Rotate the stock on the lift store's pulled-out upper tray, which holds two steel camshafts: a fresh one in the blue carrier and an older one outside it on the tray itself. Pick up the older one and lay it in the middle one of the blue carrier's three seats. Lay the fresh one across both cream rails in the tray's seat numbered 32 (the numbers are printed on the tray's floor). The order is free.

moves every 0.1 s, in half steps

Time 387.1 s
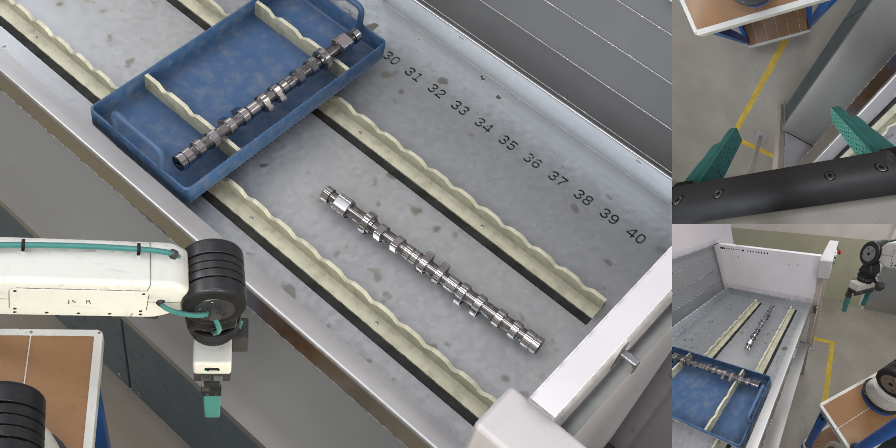C555 R490843427500600500496500600110

R500500500500500500460
R505502504500498500460
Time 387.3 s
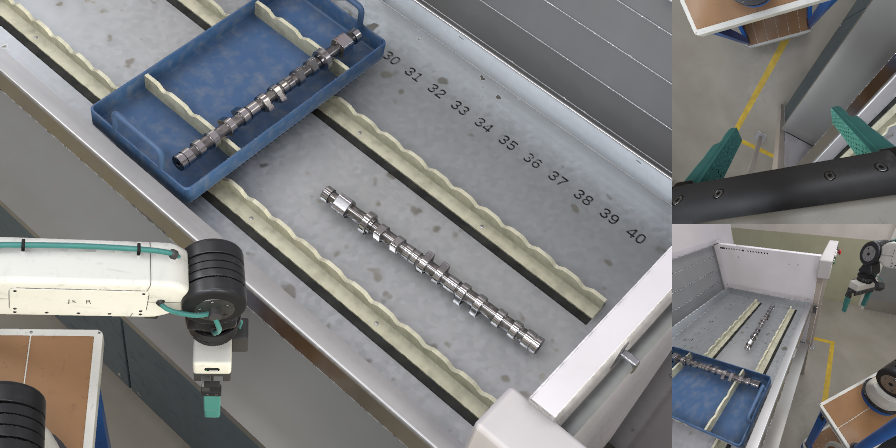C555 R490843427500600500496500600110

R516504511500492500460
R538510524500484500500
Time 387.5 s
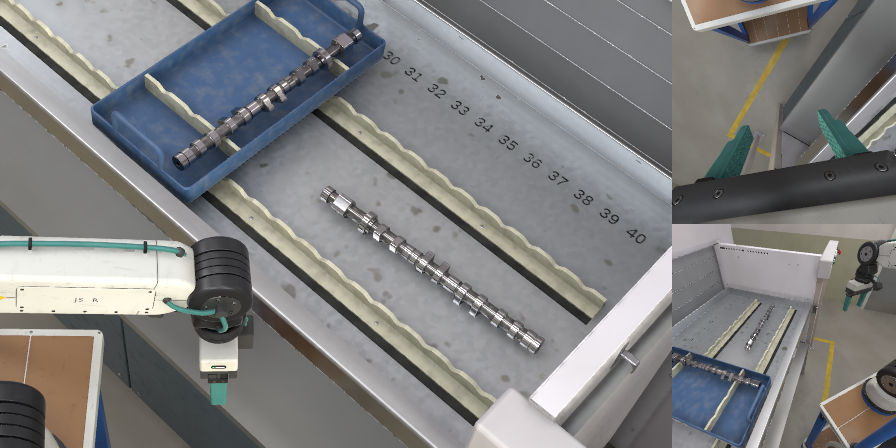C555 R493844429500600500492500600070

R560518539500476500476
R577524552500464500500
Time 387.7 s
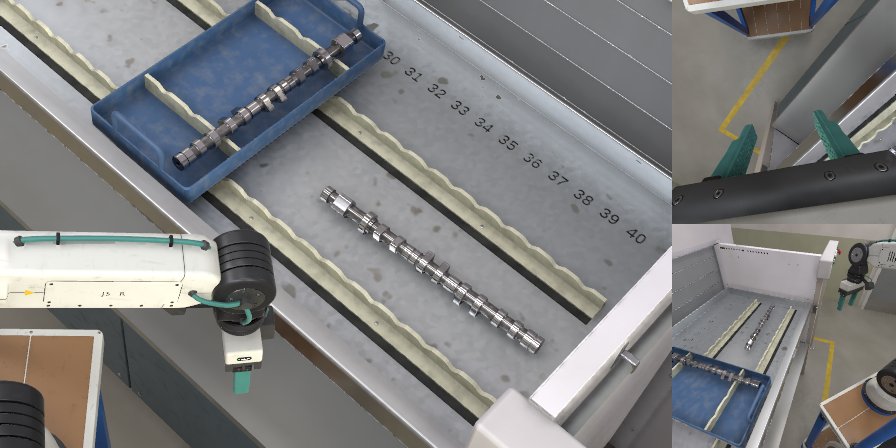C555 R498846432500600500485500599070

R585526561502454499500
R589526563502446499500
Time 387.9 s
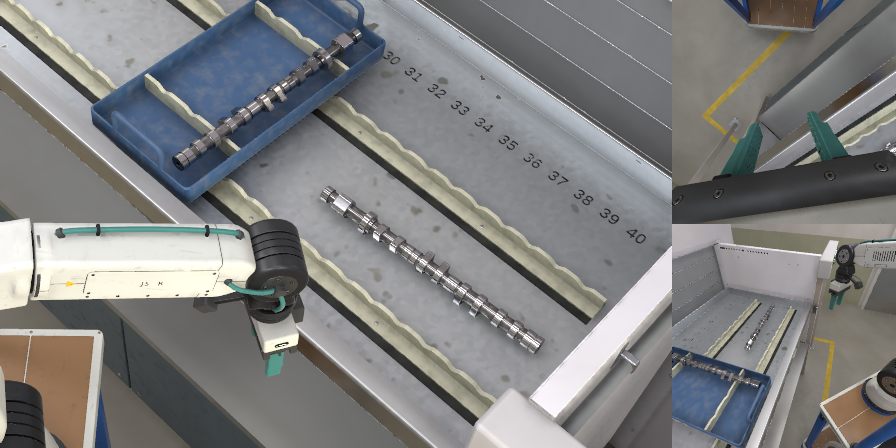C555 R510849440500600500463500593056

R591526560500440500500
R589526559500438500500
